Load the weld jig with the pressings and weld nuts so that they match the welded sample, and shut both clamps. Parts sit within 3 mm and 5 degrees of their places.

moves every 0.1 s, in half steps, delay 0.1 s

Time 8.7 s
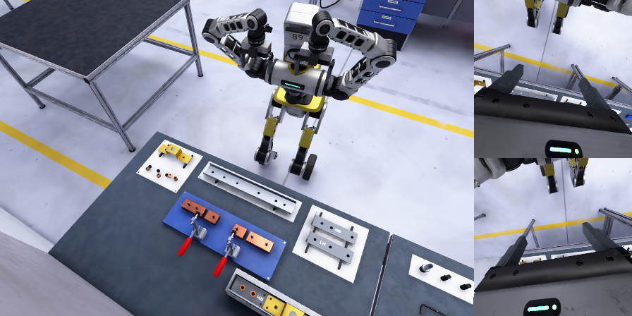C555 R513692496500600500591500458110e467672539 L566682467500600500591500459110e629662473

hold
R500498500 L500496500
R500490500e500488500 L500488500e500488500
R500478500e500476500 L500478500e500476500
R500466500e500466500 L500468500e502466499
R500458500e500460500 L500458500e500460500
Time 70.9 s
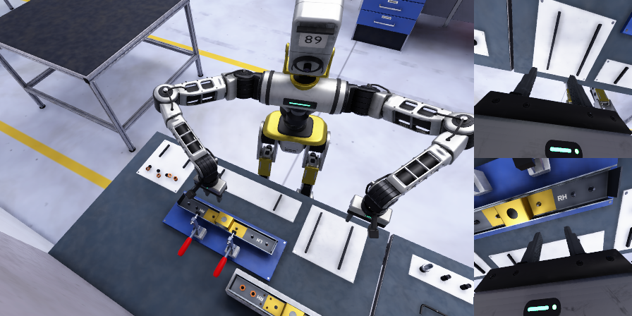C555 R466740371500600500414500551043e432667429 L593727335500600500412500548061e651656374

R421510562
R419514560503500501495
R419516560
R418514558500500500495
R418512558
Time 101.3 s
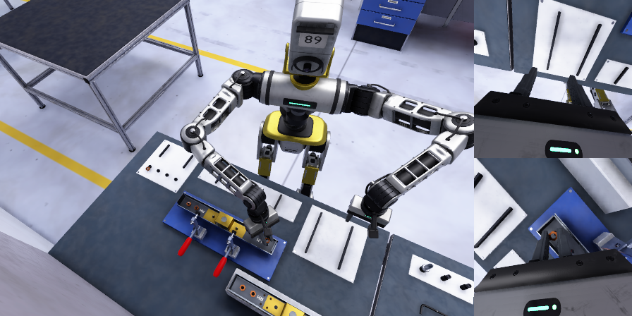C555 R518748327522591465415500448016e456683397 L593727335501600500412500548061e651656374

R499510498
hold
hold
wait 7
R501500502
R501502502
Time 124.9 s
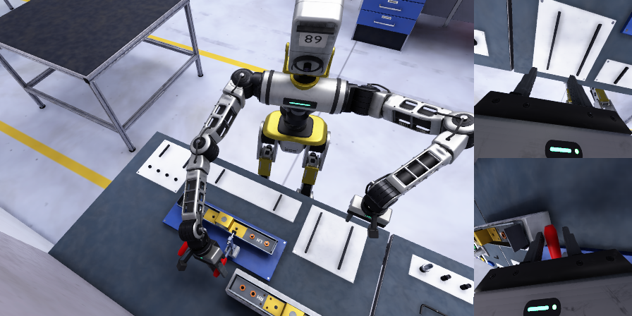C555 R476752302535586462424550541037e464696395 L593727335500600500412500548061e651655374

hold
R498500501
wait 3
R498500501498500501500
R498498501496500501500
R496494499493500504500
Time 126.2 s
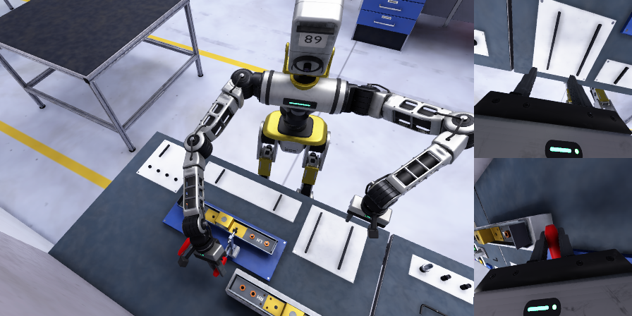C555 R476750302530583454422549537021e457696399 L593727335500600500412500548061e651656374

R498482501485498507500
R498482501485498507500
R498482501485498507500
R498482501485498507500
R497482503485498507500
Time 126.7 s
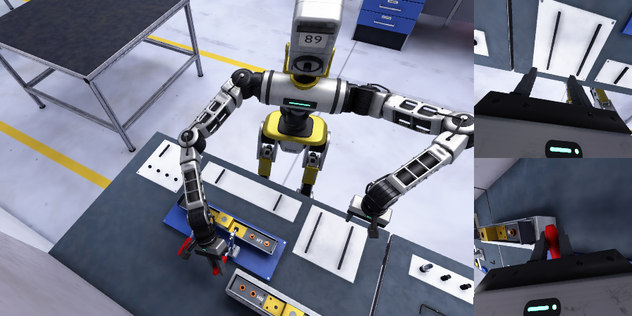C555 R476746302524579443418548531021e451696404 L593727335500600500412500548061e651655374

R497482503485498507500
R497484503485500507500
R497484503486500509500
R497484503486500509500
R497484503485500507500
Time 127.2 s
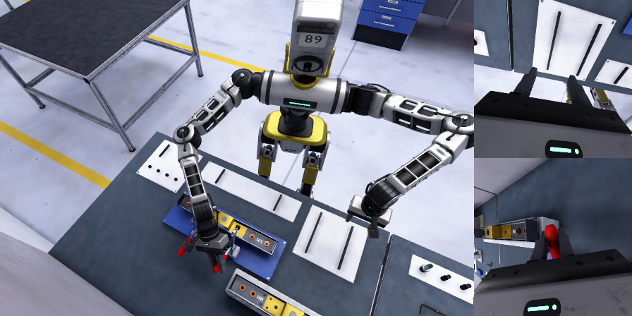C555 R476743302519572434415546525021e447696408 L593727335500600500412500548061e651655374

R499484504487500506500
R499484504487498506500
R499484504486498509500
R499484504486500509500
R499486504485500507500
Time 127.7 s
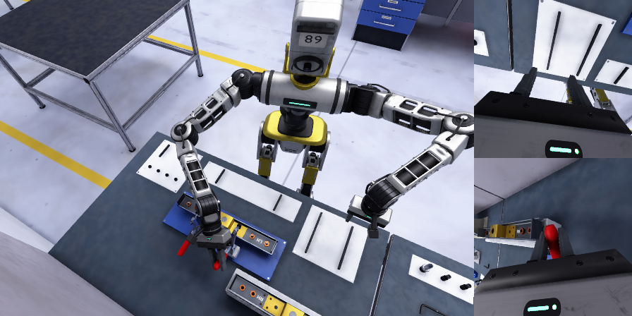C555 R477739303515565425412543520021e444696411 L593727335500600500412500548061e651656374

R499486504485500507500
R500486506485500507500e490502514
R500486506486500509500
R500486506488498508500
R501486508488498508500
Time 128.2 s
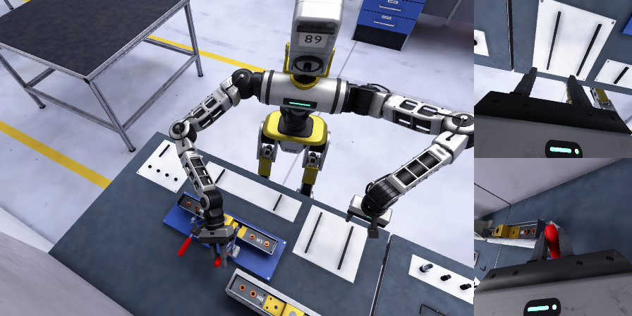C555 R477736304510556418409539515021e442697415 L593727335500600500412500548061e651655374

R501486508486500509500
R501486508485500507500
R501488508487500506500
R501488508487500506500
R502488508485500507500
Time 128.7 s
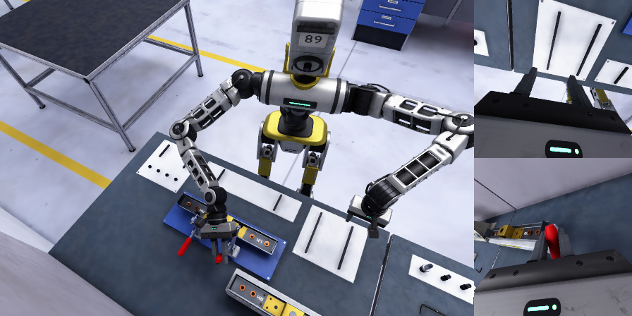C555 R478733306507546412406534510021e441701418 L593727335500600500412500548061e651655374

R502488508487498506500
R508488506489498506500e507534515
R512486504489496506500e528576520
R512484504487498506500e553612527
R512484504487498506500e581626530
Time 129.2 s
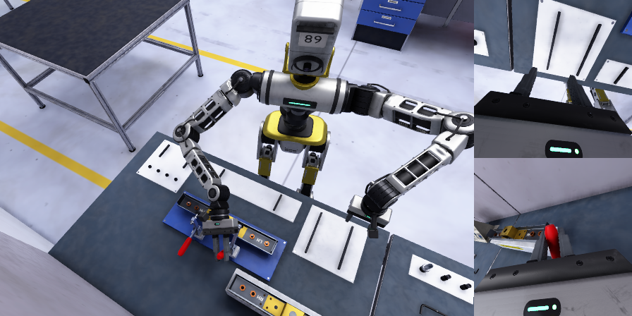C555 R479731307505537407405529507021e443712422 L593727335501600500412500548061e651655374

R509484503487498506500e606622526
R506486504485500507500e623606521
R506486506485500507500e619580516
R504488507485500507500e603556512
R504488507485500507500e579536510
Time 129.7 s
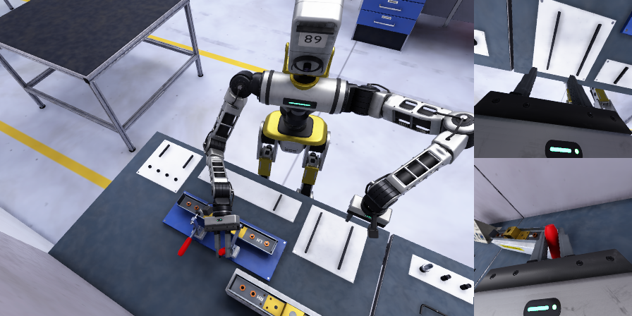C555 R480729309503527404403524503021e469740429 L593727335500600500412500548061e651655374

R504488507485500507500e554524512
R502488508485502507500e536516513
R503488509486502509500e526512515
R503490509484502509500e520510517
R503490509486500509500e516510516
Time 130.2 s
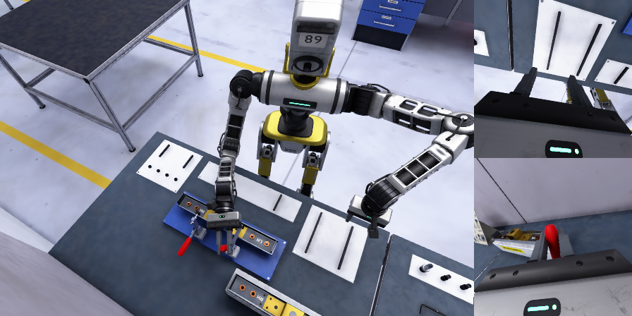C555 R481727311502516401402518501021e483746432 L593727335500600500412500548061e651655374

R503490509486500509500e513508515
R503490509486500509500e511508515
R503492509486500509500e509506516
R502492508489500506500
R499494504
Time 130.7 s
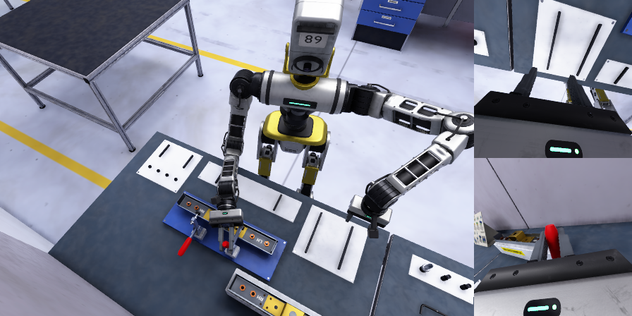C555 R483726314501503400401511499021e486749437 L593727335500600500412500548061e651656374

hold
hold
R499496503497500503500
R502494508491500505500
R503492509488500508500e506506513
R504494511488500508500
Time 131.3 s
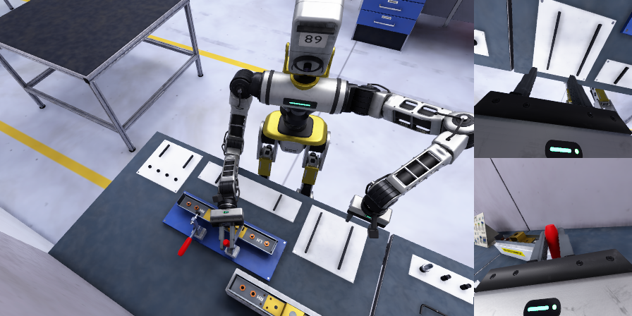C555 R483725315501499400400509499021e486749438 L593727335500600500412500548061e651655374

R503494509488500508500
R503494509489500506500
R503494509489500506500
R502496508491500505500e503502509
R502496508493500504500
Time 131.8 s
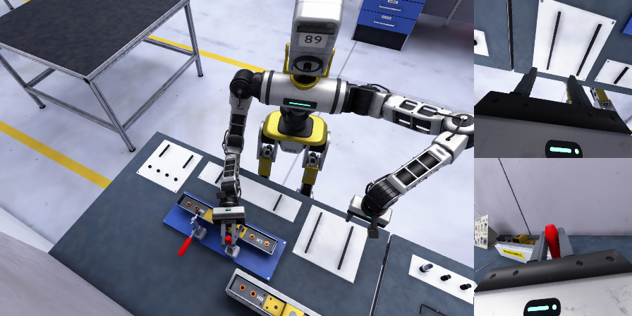C555 R485724318502488401400503498021e486750442 L593727335500600500412500548061e651656374

R502496506493500504500
R501496504493500504500
R501496504495500504500
R501496504493500504500
R502496506493500504500
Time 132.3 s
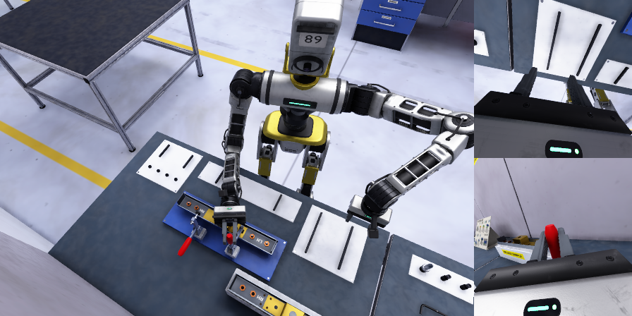C555 R485724319502482402400499498021e486750443 L593727335500600500412500548061e651656374

R500498506493500504500
hold
R502498506
hold
hold
R501498502500500500500
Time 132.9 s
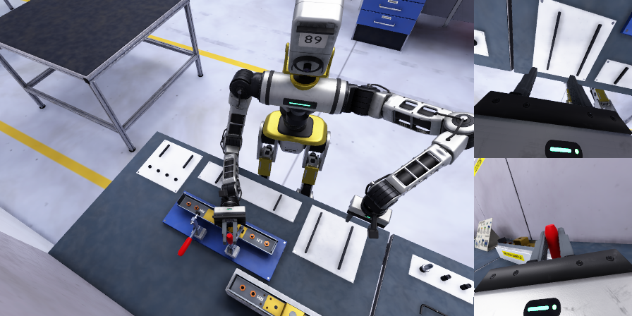C555 R485724319503479402400498498021e484750444 L593727335501600500412500548061e651656374

hold
hold
hold
R500500500
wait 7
R500500500500500500521
hold
hold
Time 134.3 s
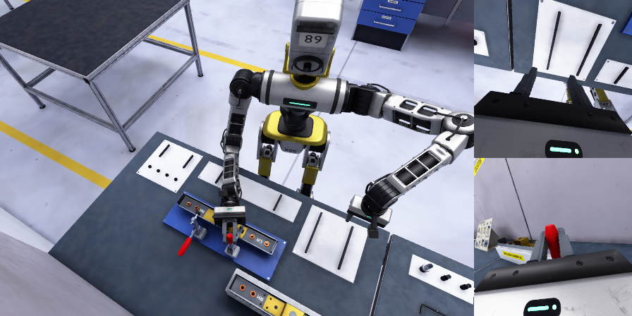C555 R485724319502479402400499498029e484750443 L593727335500600500412500548061e651656374

hold
hold
R501496502501500502500
R501488504499502504500
R499478504
R501468502e515502493
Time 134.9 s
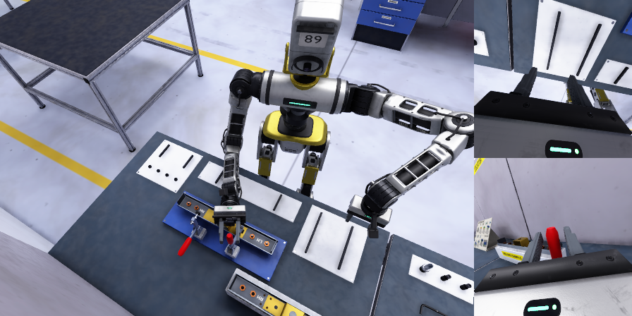C555 R486722320502479402400497499042e485750444 L593727335500600500412500548061e651656374

R499460503e522502489
R499454503e529500486
R499456503e530500484
R498462501e524498484
R500474500e515498487
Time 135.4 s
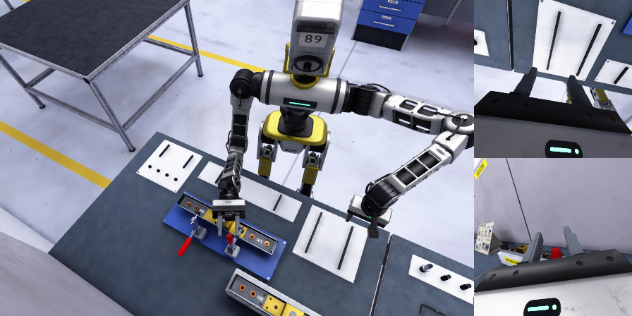C555 R485711320502479402400497499042e491750441 L593727335500600500412500548061e651655374

R500482500e508498491
Re505500496
R500496500
hold
hold
R496502501504500499500
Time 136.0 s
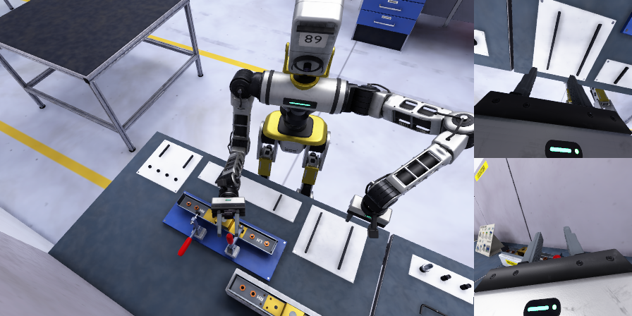C555 R485708320502479402400497499042e493750439 L593727335500600500412500548061e651655374

R491502503507500496500
R483502506514500491500
R477502507522498489500
R472502509527498485500
R466506513530500484500
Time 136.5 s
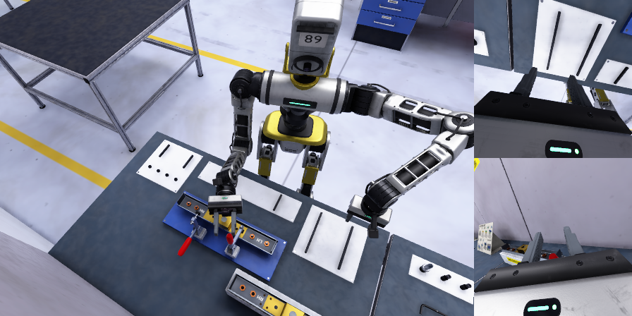C555 R482708321502488401400503498042e496750437 L593727335500600500412500548061e651655374

R465508514532500483500
R465506514532500483500
R466506511532500483500
R466506511532500483500
R466504511532500483500
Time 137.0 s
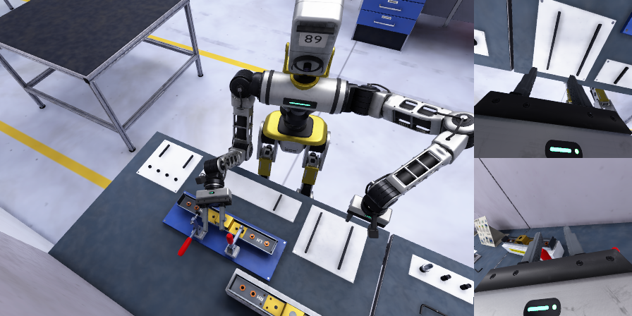C555 R473710325503517401402519501042e495747429 L593727335500600500412500548061e651655374

R466506511532500481500
R468508511532500483500
R469510508532500483500
R466508507532500483500e441468473
R466510505532500483500e429466481
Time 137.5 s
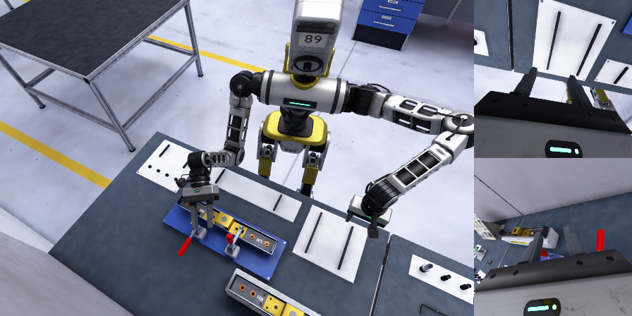C555 R464712327508544410406533508042e485740419 L593727335500600500412500548061e651655374

R465510503532500483500e429462483
R466510500530500484500e436458483
R465510501530500484500e438454485
R465512501532500483500e443450485
R464512499532500483500e446444484
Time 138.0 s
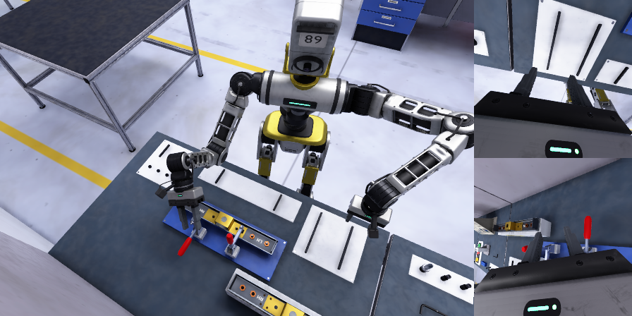C555 R455714328516566427412544520042e467730414 L593727335500600500412500548061e651656374

R463512497532500483500e453442484
R463512497530500482500e457440485
R466514499530500484500e461438485
R467528496530500484500e470440485
R468546492527500485500
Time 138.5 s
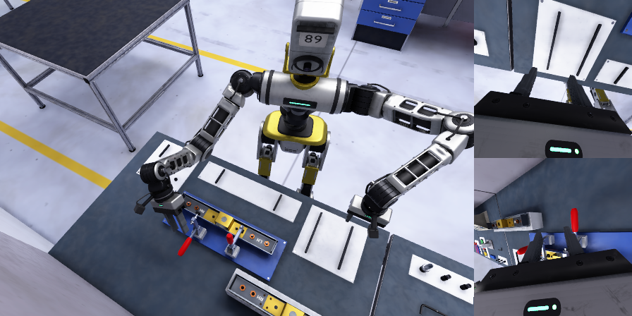C555 R445718328528581449420549534042e455714410 L593727335500600500412500548061e651655374

R475566487518500490500
R485578486509500497500
R494576487
R497566491
R498548492
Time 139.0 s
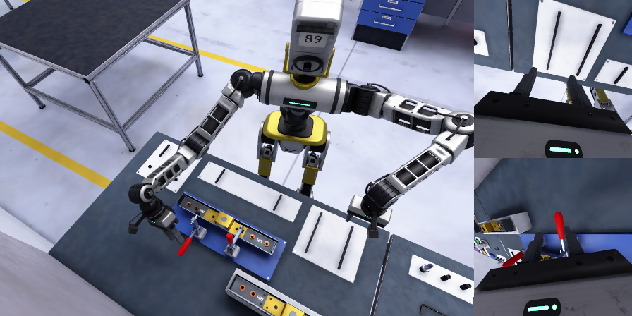C555 R440735325535585461424550541042e453708407 L593727335501600500412500548061e651655374

R500532494
R501514496
hold
hold
hold
hold
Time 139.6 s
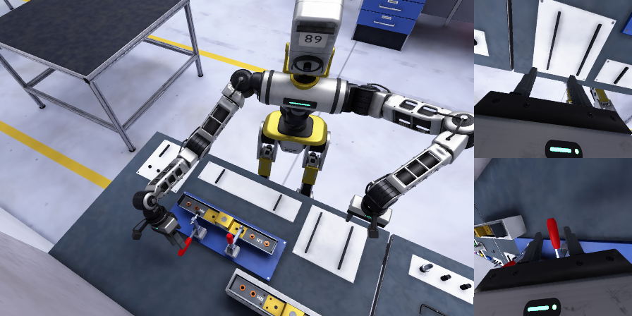C555 R440742323535585461423550541042e454709407 L593727335500600500412500548061e651655374

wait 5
R501504497
R505510496500500500497
R510520491
R515530487501500497500
R516534484
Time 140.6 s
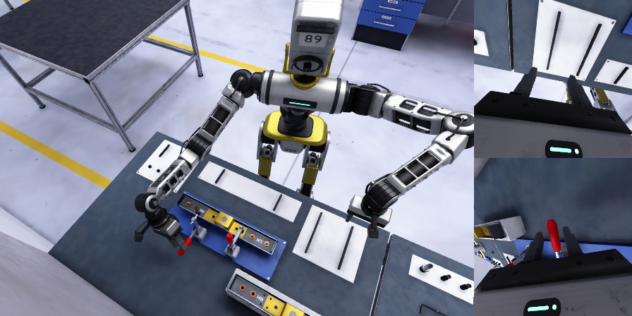C555 R441745322535585461424550541039e455709407 L593727335500600500412500548061e651655374

R516532484500502500497
R513524487
R506516494
R501508497
hold
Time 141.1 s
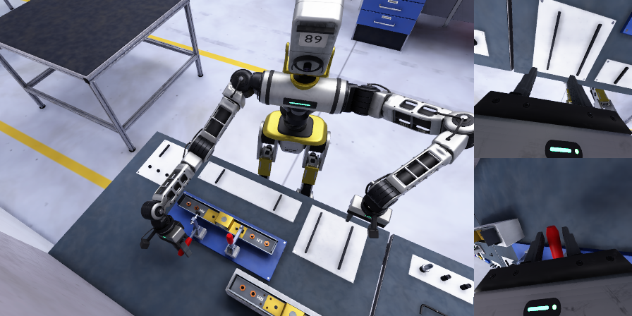C555 R444752319535585461424550542036e458709404 L593727335500600500412500548061e651655374

hold
R500498500500500500464
hold
hold
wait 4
R502494499496500501500
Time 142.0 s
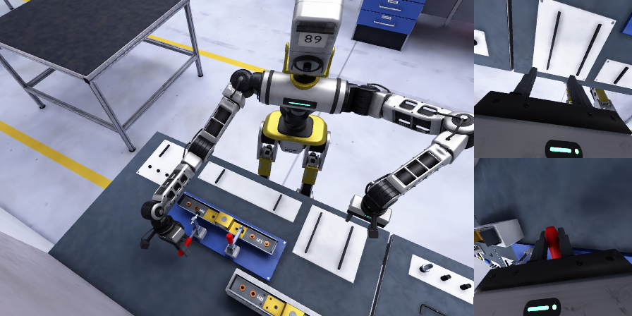C555 R444752319535585461424550542021e458709404 L593727335501600500412500548061e651655374

R502490499493500504500
R502488499489500506500e503528516
R502484499485500507500e502532518
R502482499485500507500e501530521
R502482499485500507500
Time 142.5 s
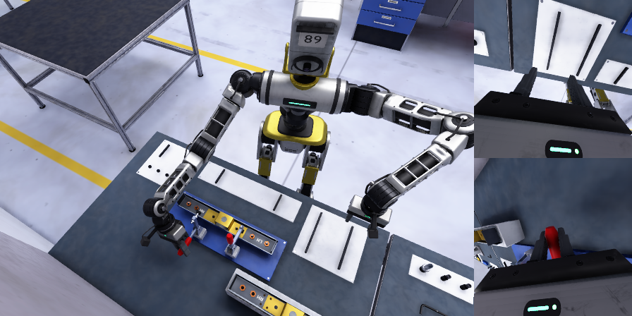C555 R444750319532584456422550539021e458714407 L593727335501600500412500548061e651655374

R502484499485500507500
R503482501485498507500
R503482501487498506500
R503484501487500506500
R503484501487500506500
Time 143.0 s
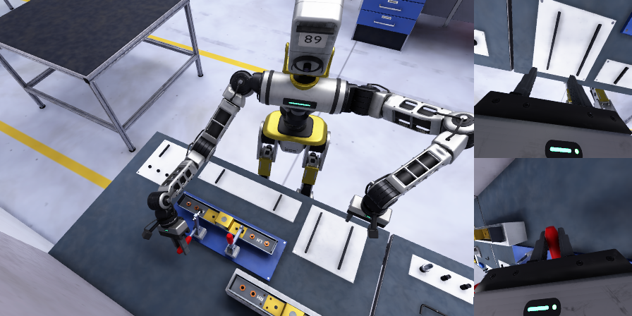C555 R444747319526580446419549532021e458721413 L593727335501600500412500548061e651656374

R503484501487500506500
R503484501487500506500
R503484501487500506500
R503484503485500507500
R503484503485500507500
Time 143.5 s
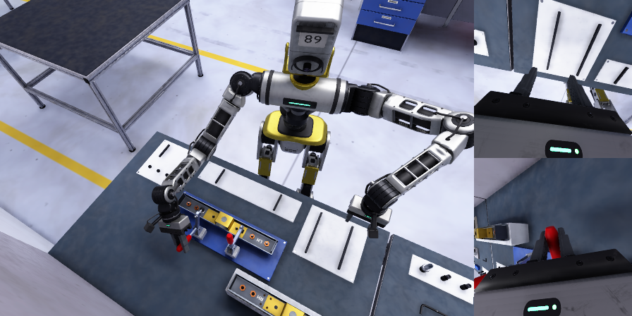C555 R444743319521574437416547526021e458725418 L593727335501600500412500548061e651656374

R503486503487500506500
R503486503487500504500
R503486503487500506500
R504486505487500506500
R504486505487500506500
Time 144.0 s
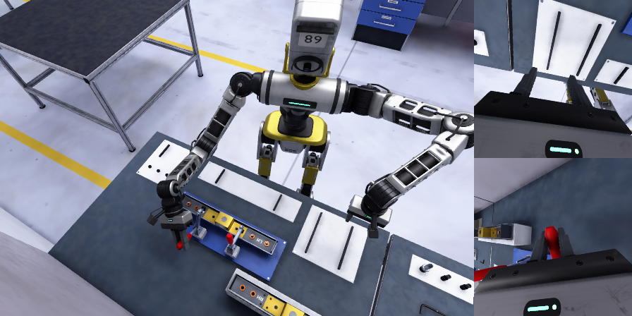C555 R444740320517567428413544521021e458729423 L593727335501600500412500548061e651656374

R504486505487500506500e511516513
R504486505487500506500e511516513
R504486505487500506500
R504488505487500506500
R504488505487500506500
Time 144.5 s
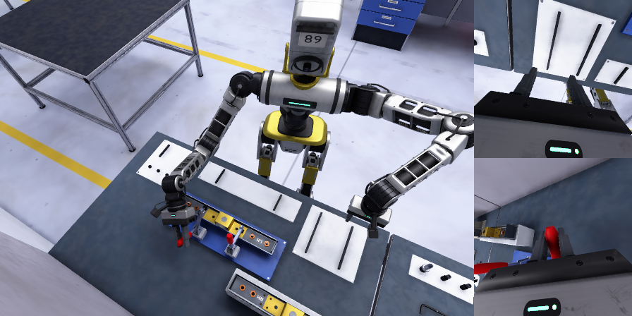C555 R445737321513559420410540516021e460733427 L593727335501600500412500548061e651656374

R504488507487500506500
R504488507487500506500
R504488507487500506500
R504488507487500506500
R504488507487500506500
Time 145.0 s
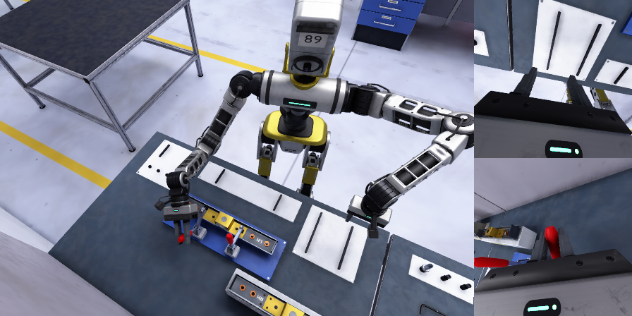C555 R445734322509549414407536511021e461737432 L593727335501600500412500548061e651655374

R504488507487500506500
R504488507487500506500
R504488507487500506500
R504488507487500506500
R504488507487500506500
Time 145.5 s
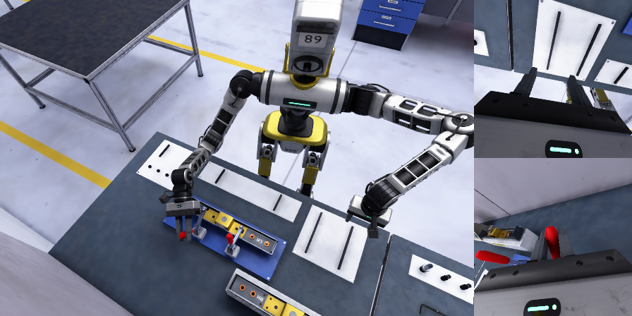C555 R446731324506539408405531507021e463740437 L593727335501600500412500548061e651655374

R504488507487500506500
R504488507487500506500
R504488507487500506500
R504488507487500506500
R505488509485500507500
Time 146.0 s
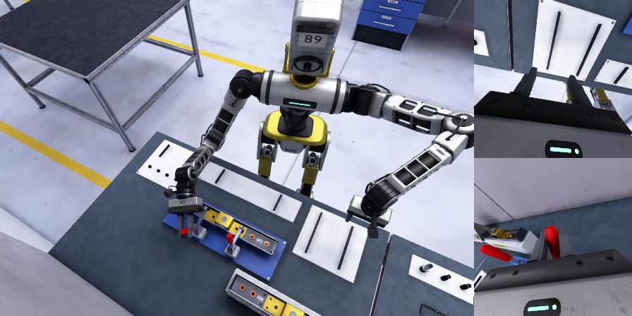C555 R448729326504529404403526504021e465742442 L593727335501600500412500548061e651655374

R505488509485500507500
R505488509487500506500
R505488509487502506500
R505488509487502506500
R505488509487500506500
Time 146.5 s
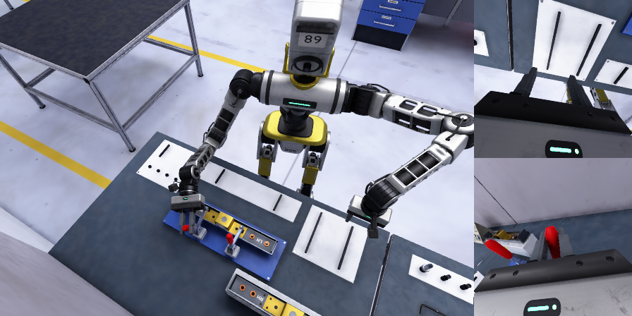C555 R449727328503517402402520501021e467744447 L593727335501600500412500548061e651655374

R506488511487500506500
R506490511485500507500
R506490511485500507500
R506488511487500506500
R508488510487500506500
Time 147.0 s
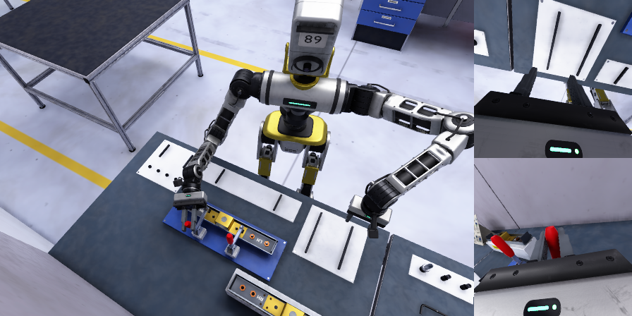C555 R450725331502505400401513499021e467745452 L593727335501600500412500548061e651655374

R508488510487500506500
R508488510485500507500
R508488510485500505500
R509488508485500507500
R507488508487500506500
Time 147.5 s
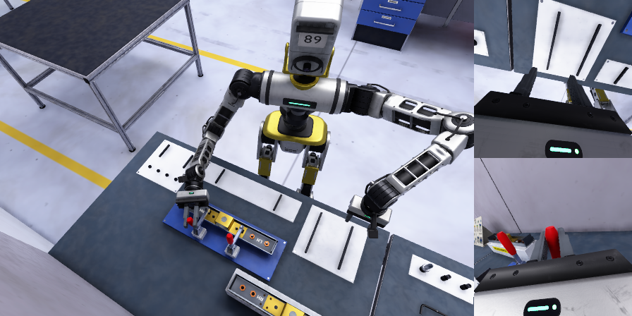C555 R452724334502493400400507498021e463743458 L593727335501600500412500548061e651655374

R510488505487500506500
R508490506489500506500
R504492507491500505500e430436504
R504494505491500505500e455456498
R504494505491500505500
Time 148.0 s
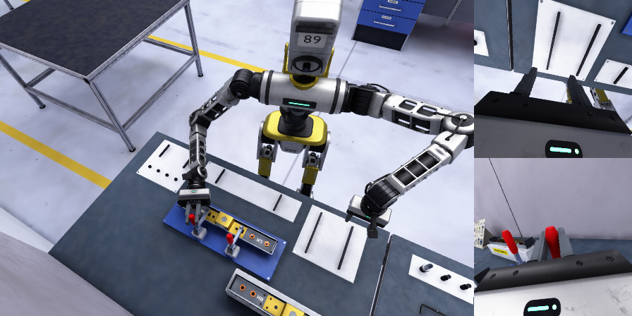C555 R453723336502483401400501498021e447731462 L593727335501600500412500548061e651655374

R506492506493498504500
R506494506495498504500
hold
R506494506
hold
